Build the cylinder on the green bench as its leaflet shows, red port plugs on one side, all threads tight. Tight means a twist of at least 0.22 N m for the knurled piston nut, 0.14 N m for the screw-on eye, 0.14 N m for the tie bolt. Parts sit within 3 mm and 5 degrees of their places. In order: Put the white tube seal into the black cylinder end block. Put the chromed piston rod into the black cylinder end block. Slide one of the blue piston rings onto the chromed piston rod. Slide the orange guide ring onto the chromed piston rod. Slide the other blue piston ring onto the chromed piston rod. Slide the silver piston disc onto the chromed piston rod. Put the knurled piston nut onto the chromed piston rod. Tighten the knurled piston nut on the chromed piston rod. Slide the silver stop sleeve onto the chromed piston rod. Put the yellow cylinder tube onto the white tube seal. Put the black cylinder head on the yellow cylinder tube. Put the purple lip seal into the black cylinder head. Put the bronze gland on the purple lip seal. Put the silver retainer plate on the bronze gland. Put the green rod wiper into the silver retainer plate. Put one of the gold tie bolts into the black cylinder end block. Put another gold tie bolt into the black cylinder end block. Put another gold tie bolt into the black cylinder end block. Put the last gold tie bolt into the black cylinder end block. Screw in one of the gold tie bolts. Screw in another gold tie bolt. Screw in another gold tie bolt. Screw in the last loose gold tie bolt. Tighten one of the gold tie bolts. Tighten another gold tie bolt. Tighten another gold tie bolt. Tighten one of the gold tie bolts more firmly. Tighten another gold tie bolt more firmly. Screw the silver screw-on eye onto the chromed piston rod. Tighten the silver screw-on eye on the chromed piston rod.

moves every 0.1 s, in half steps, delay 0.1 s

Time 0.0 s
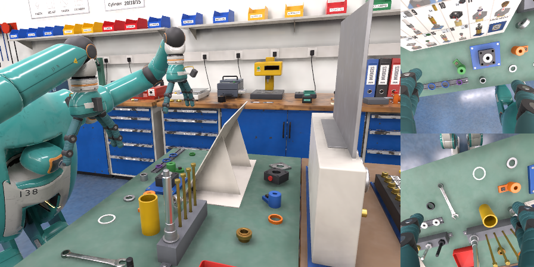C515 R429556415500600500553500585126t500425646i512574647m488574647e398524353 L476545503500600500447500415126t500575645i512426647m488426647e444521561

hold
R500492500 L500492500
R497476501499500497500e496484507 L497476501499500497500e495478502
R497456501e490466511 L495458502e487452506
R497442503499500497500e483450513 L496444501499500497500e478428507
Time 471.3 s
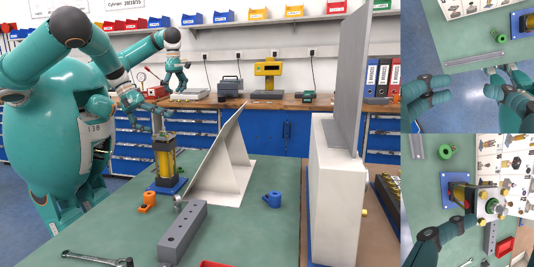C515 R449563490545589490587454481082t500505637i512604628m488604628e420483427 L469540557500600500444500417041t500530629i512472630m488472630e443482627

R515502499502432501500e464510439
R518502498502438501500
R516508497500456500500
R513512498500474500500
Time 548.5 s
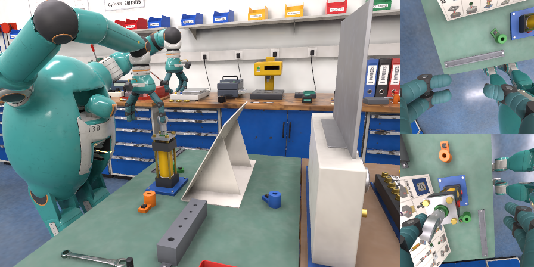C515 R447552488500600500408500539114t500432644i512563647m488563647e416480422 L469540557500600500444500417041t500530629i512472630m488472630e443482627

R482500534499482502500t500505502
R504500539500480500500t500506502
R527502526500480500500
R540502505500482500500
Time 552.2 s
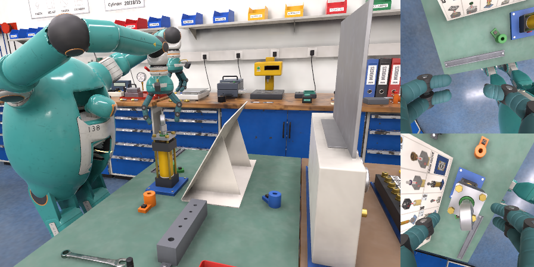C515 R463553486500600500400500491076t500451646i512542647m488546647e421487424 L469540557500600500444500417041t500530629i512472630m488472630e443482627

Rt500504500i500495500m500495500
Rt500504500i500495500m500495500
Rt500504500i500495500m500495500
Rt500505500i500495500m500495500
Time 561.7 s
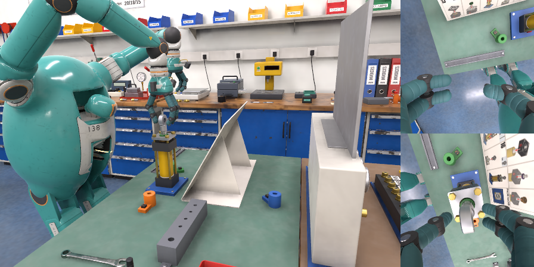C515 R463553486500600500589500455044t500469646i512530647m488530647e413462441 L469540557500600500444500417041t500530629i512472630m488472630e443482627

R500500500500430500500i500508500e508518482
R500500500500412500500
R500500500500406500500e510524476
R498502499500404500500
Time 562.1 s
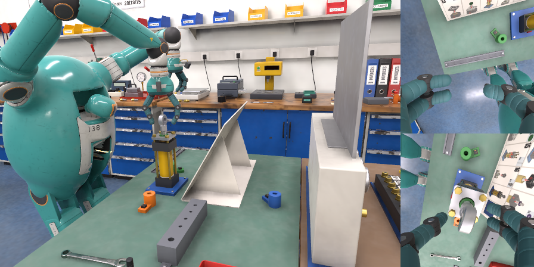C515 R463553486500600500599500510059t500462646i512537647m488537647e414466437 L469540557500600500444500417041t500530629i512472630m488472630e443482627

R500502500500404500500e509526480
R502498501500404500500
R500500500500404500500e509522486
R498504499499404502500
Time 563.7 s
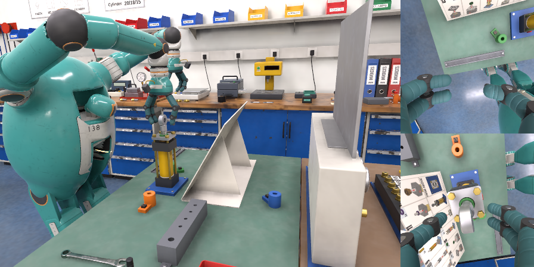C515 R463554486500600500411500547060t500461646i512538647m488538647e420484425 L469540557500600500444500417041t500530629i512472630m488472630e443482627

R500500500500498500500t500504500i500496500m500496500
R500498500500492500500t500505500i500495500m500495500
R500496500500488500500t500505500i500495500m500495500
R498496499500484500500t500505500i500495500m500495500
R498496499500482500500t500505500i500495500m500495500
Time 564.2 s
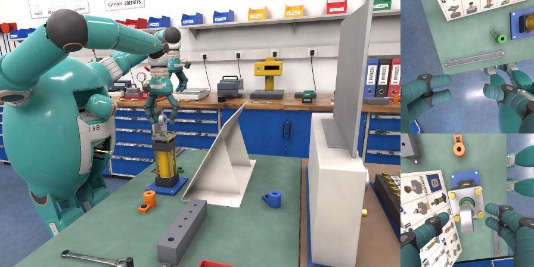C515 R463553486500600500409500542052t500465646i512534647m488534647e420485425 L469540557500600500444500417041t500530629i512472630m488472630e443482627

R500496500500486500500t500505500i500495500m500495500
R500498500500490500500t500505500i500495500m500495500
Rt500505500i500494500m500494500
Rt500505500i500494500m500495500
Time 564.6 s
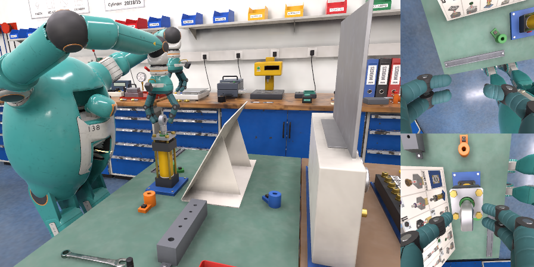C515 R463553485500600500405500531041t500471646i512529647m488529647e420485425 L469540557500600500444500417041t500530629i512472630m488472630e443482627

Rt500505500i500494500m500495500
Rt500505500i500494500m500495500
Rt500505500i500494500m500494500
Rt500505500i500494500m500495500
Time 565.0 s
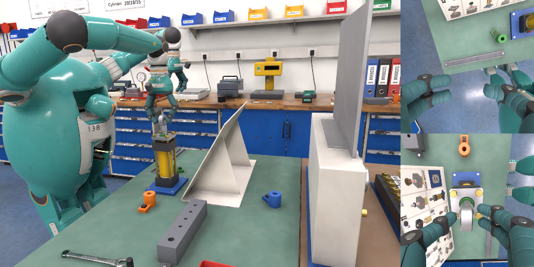C515 R463553486500600500405500531029t500477646i512522647m488523647e420485425 L469540557500600500444500417041t500530629i512472630m488472630e443482627

Rt500505500i500494500m500494500
Rt500505500i500494500m500494500
Rt500505500i500494500m500494500
Rt500505500i500494500m500494500
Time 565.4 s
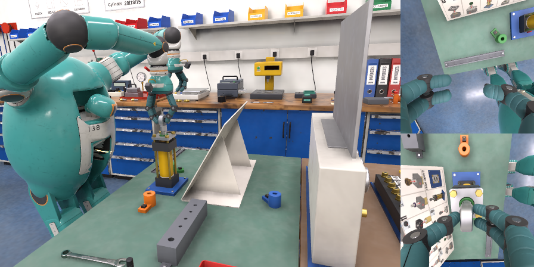C515 R463553486500600500405500531016t500483646i512515647m488516647e420485425 L469540557500600500444500417041t500530629i512472630m488472630e443482627

Rt500505500i500500499m500494500
Rt500500499m500494500
R502500501t500506497i500492497m500495498
Rt500518491i500482493m500486493
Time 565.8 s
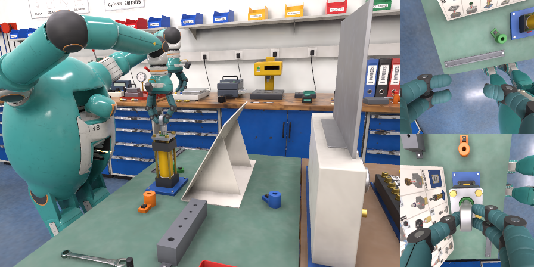C515 R463552486500600500405500531011t500485646i512514647m488512648e420485425 L469540557500600500444500417041t500530629i512472630m488472630e443482627

Rt500528485i500476490m500478488
Rt500529483i500475488m500476487
hold
Rt500527484
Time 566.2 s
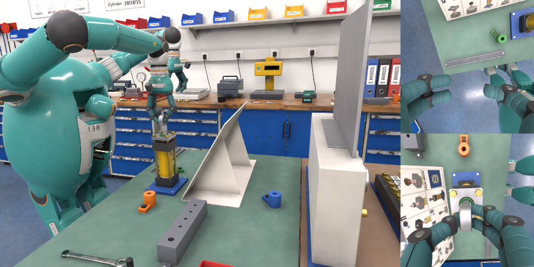C515 R463553486499600500405499531005t500489644i512512646m488511647e420485425 L469540557500600500444500417041t500530629i512472630m488472630e443482627

Rt500526484
R500498500499500497500m500476487
hold
hold
hold
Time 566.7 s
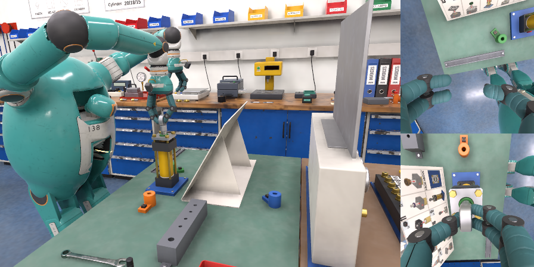C515 R463553486499600500405499531005t500489644i512511646m488511647e420485425 L469540557500600500444500417041t500530629i512472630m488472630e443482627

hold
R502498501
R502496501
R502496501
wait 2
R502498501501518498500
R502500501499538497500
R502504501499558497500e496482507
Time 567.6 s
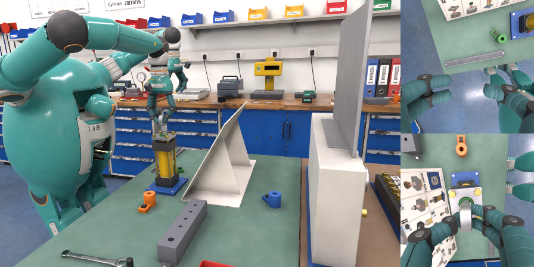C515 R463553486499600500408499540005t500489644i512511646m488511647e420485425 L469540557500600500444500417041t500530629i512472630m488472630e443482627

R502506501499574497500t500525485i500475487
R502508501499582497500
R503512499500584500500e497486508
R503514499500584500500t500524486m500474486e499484510
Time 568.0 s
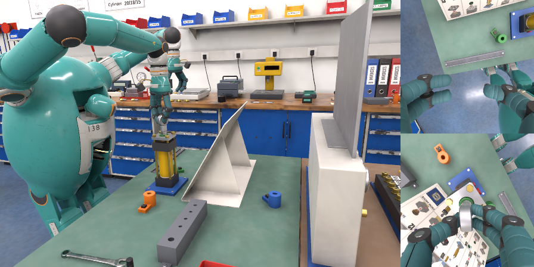C515 R463553486500600500443500582005t500490643i512511646m488512647e420482426 L468540557500600500444500417041t500530629i512472630m488472630e443482627

R503516499498584499500e501486511
R503518499497584501500e500486513
R503518499497586501500t500525485i500476488m500475487e498486512
R501518498497586501500e497486514
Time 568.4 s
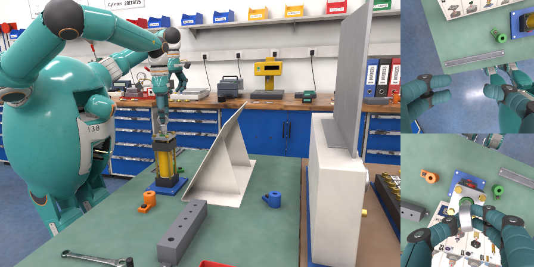C515 R463553486500600501502499600005t500490643i512511646m488512647e419478428 L468540557500600500444500417041t500530629i512472630m488472630e443482627

R501518498499584502500e497486514
R500516500499584502500
R500516500497586501500
R500516500497586501500e498484518
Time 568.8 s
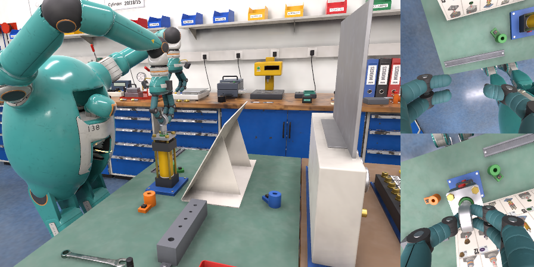C515 R463553486500600501561499580004t500491642i512511646m488513647e417474431 L468540557500600500444500417041t500530629i512472630m488472630e443482627

R500516500499584502500e497482520
R500518500499584502500e499482523
R499518502499584502500e500484525
R501516503499584504500e500484525
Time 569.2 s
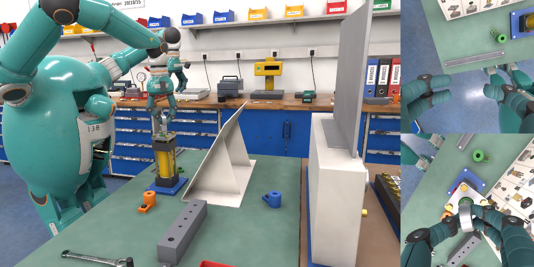C515 R463553486501600501596499529004t500491642i512511646m488513647e415469434 L468540557500600500444500417041t500530629i512472630m488472630e443482627

R501516503499586504500e500486525
R501516503499586502500e499486527
R501516503499580502500e498486525
R501516503499550502500e503496516
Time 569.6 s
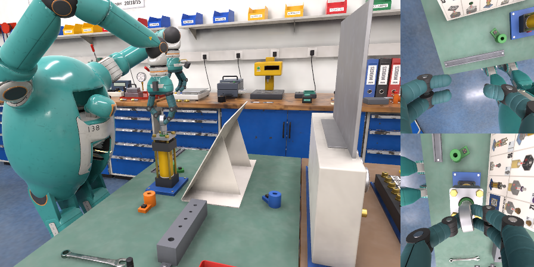C515 R463553485501600500594499467004t500491642i512511646m488513647e414464438 L468539557500600500444500417041t500530629i512472630m488472630e443482627

Re507504511
hold
R503516503501502504500
hold
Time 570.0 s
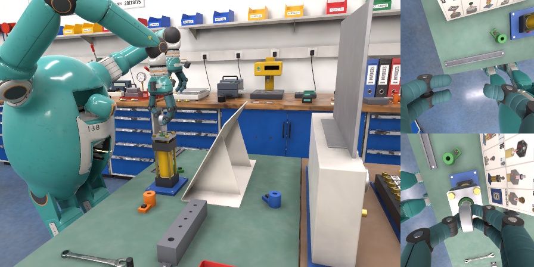C515 R463553485501600500589499455004t500491642i512511646m488514647e413462440 L468539557500600500444500417041t500530629i512472630m488472630e443482627

hold
R501512503
R501508503
R501506503
R501502503501502503500
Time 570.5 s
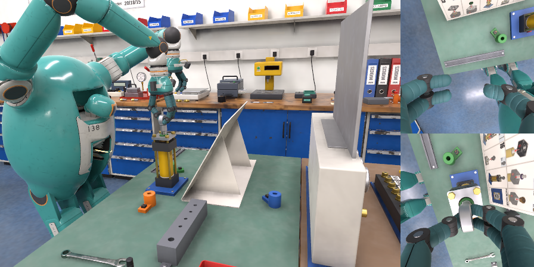C515 R463553485501600500589499454004t500491642i512511646m488514647e413463440 L468540557500600500444500417041t500530629i512472630m488472630e443482627

hold
R501502503
hold
hold
R500500500500500500500
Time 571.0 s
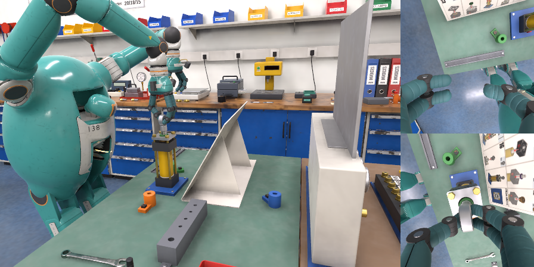C515 R464553485501600500589499454004t500491642i512511646m488513647e413462440 L468539557500600500444500417041t500530629i512472630m488472630e443482627

hold
hold
hold
Rt500515493i500485494m500484494
R501502503501500504500t500503499i500497499m500497499
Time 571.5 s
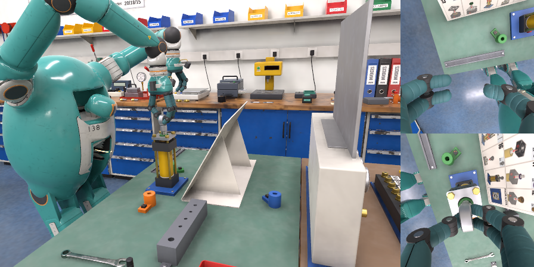C515 R464553485502600499589498454004t500491642i512511646m488513647e412462440 L469539557500600500444500417041t500530629i512472630m488472630e443482627

Rt500499500i500501500m500501500
R501502503502502505500t500497500i500502500m500502500
Rt500497500i500503500m500503500
Rt500493500i500508499m500508499
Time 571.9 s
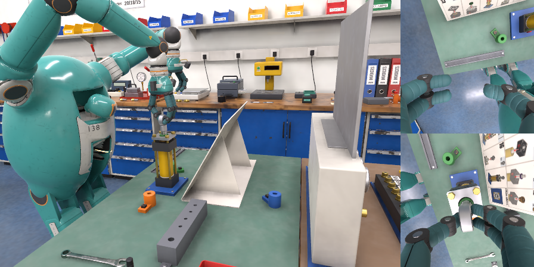C515 R464553486501600500588499453009t500488643i512513647m488515647e413463440 L468539557500600500444500417041t500530629i512472630m488472630e443482627

Rt500480502i500517500m500515499
Rt500477502i500515500
Rt500485502m500509500
Rt500497501m500503500
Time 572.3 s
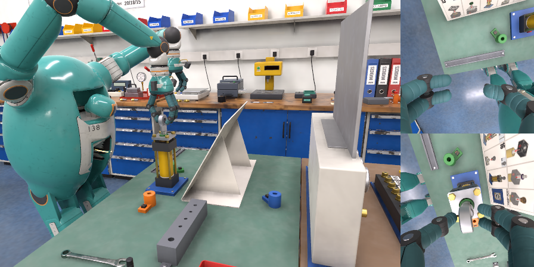C515 R464553486500600500588500453031t500476644i512523646m488525647e413463440 L469540557500600500444500417041t500530629i512472630m488472630e443482627

hold
hold
hold
hold
hold
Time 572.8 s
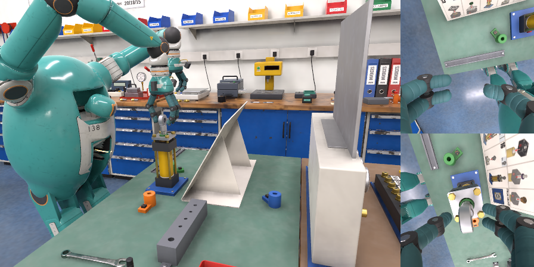C515 R464553486500600500588501453044t500469645i512530647m488530647e413463440 L469540557500600500444500417041t500530629i512472630m488472630e443482627

hold
R498502499
hold
R501502498
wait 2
R500478500
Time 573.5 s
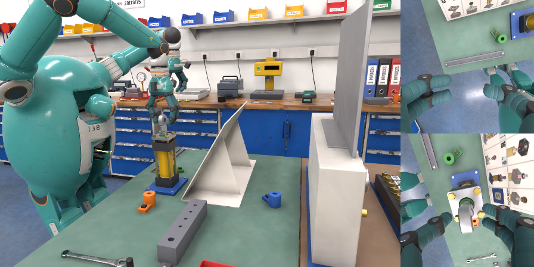C515 R464553486500600500588501453044t500469645i512530647m488530647e413463440 L469540557500600500444500417041t500530629i512472630m488472630e443482627

R500456500
R496448499
R490452492
R478468471e468478476
